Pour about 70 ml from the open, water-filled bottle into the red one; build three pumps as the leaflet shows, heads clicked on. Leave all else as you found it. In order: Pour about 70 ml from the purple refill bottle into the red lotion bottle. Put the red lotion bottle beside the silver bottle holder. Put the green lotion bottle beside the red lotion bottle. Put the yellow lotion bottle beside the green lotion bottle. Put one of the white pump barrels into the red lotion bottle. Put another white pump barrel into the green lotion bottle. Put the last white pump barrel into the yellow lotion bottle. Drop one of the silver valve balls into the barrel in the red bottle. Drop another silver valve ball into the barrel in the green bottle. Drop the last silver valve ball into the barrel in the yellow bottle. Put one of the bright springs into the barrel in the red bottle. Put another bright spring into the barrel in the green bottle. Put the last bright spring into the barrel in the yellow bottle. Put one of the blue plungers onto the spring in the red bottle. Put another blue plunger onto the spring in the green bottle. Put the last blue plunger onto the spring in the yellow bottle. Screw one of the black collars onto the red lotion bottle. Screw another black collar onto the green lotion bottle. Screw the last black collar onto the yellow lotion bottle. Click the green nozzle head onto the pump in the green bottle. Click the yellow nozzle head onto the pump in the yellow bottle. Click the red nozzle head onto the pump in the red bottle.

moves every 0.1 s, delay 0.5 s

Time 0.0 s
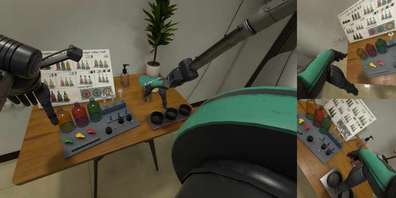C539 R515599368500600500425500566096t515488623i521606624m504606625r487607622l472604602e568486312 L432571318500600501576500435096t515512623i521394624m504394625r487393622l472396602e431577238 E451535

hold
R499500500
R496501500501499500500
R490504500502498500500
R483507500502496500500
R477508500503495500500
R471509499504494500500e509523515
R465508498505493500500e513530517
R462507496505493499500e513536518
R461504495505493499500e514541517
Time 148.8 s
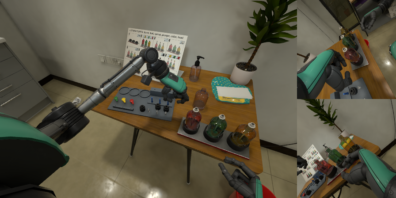C545 R558621290450514585586500551015t515532624i523561625m506562625r490540566l478539560e579586161 L518602345501600500404501527007t518469607i518437608m506456574r490460566l479461560e433579308 E527539

L453522520
L454521520
L456520519
L462518516
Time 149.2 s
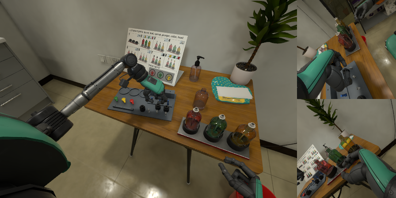C545 R558621290450514585586500551015t515532624i523561625m506562625r490540566l478539560e579586161 L499611354501600500404501527007t518469607i518437608m506456574r490460566l479461560e422578304 E527539

L469517513
L481518509
L490517505
L497511501
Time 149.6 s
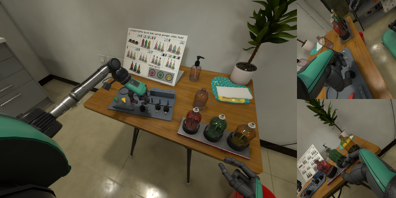C545 R558621290450514585586500551015t515532624i523561625m506562625r490540566l478539560e579586161 L480620362501600500404501528007t518469607i518437608m506456574r490460566l479461560e415577302 E527539

hold
hold
hold
L500506500
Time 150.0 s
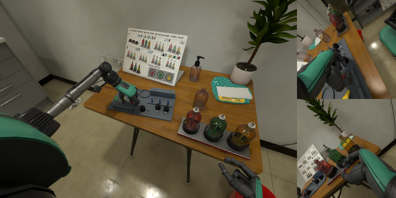C545 R558621290450514585586500551015t515532624i523561625m506562625r490540566l478539560e579586161 L469627367501600500404501528007t518469607i518437608m506456574r490460566l479461560e414576302 E527539

L500511500
L500512500
L500508500
L500505499501500500500
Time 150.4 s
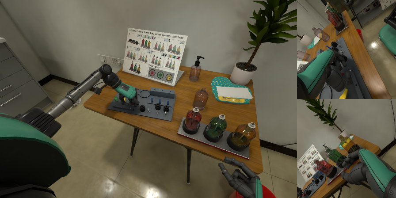C545 R558621290450514585586500551015t515532624i523561625m506562625r490540566l478539560e579586161 L468630367501600500404501528007t518469607i518437608m506456574r490460566l479461560e414577302 E527539

hold
hold
hold
Lt500495500i501505500
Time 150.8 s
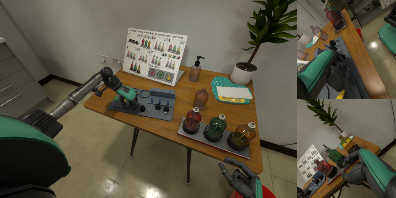C545 R558621290450514585586500551015t515532624i523561625m506562625r490540566l478539560e579586161 L468634367501600500404501528007t518469607i518437608m506456574r490460566l479461560e415578301 E527539

hold
hold
Li500505500
Lt500499500
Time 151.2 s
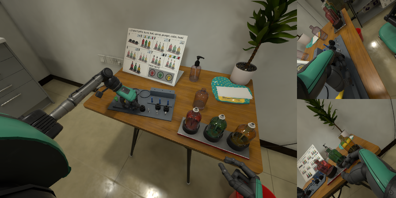C545 R558621290450514585586500551015t515532624i523561625m506562625r490540566l478539560e579586161 L468634367501600501404501528007t518469607i518438608m506456574r490460566l479461560e415578301 E527539

Lt500499500i500504501
Lt500498500i501504500
L500500501t500497500i500504500
Lt500500499i500501500
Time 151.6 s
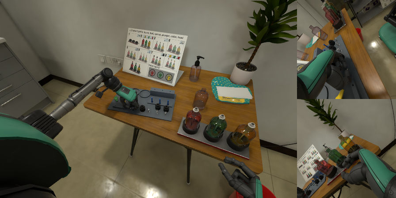C545 R558621290450514585586500551015t515532624i523561625m506562625r490540566l478539560e579586161 L468634367501600501404501528000t518464606i519442607m506456574r490460566l479461560e415578301 E527539

Lt500498498i500502498m500500499r500500499l500499499
Lt501497498i501503498m500500497r500500497l501500497
Ll501500497
Lm500500497r500500497l501500497
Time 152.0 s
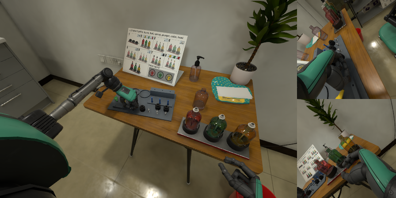C545 R558621290450514585586500551015t515532624i523561625m506562625r490540566l478539560e579586161 L468634367501600501404501528000t517463607i519446608m506456574r490460566l479461560e415578301 E527539

Lt500498499i500502499m500500497r500500497l500500497
Lm500500497l500499498
Lr500499498
L500498500
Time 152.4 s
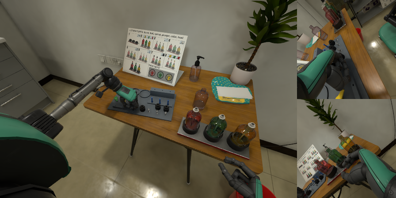C545 R558621290450514585586500551015t515532624i523561625m506562625r490540566l478539560e579586161 L468634367501600501404501528000t517462606i519447607m506456573r490460565l479461559e415578301 E527539

L500494500
L500491500
L500490500
L502488499
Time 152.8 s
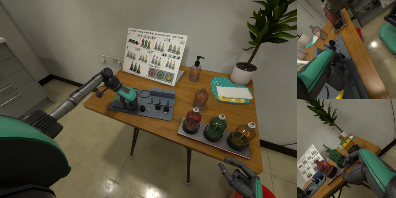C545 R558621290450514585586500551015t515532624i523561625m506562625r490540566l478539560e579586161 L468634367501600501404501528000t518462606i519447608m506456568r490460561l479460555e415578301 E527539

L507485497
L516483492e497496501
L526483488
L535481484
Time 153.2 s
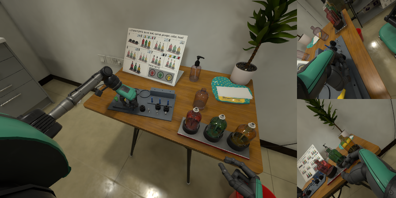C545 R558621290450514585586500551015t515532624i523561625m506562625r490540566l478539560e579586161 L468633367501600501404501528000t518462606i519447608m506456568r490459560l479460554e415578301 E527539

L542480481499500500500
L546478479
L546478479
L546478479
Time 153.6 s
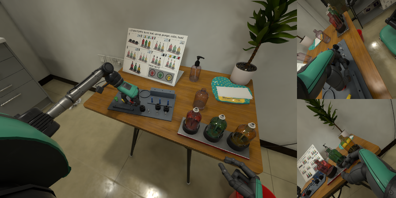C545 R558621290450514585586500551015t515532624i523561625m506562625r490540566l478539560e579586161 L473626365501600501404500528000t518462606i519447608m506456568r490459560l479460554e413577301 E527539

L546478479
L546478479
L546478479
L546478479
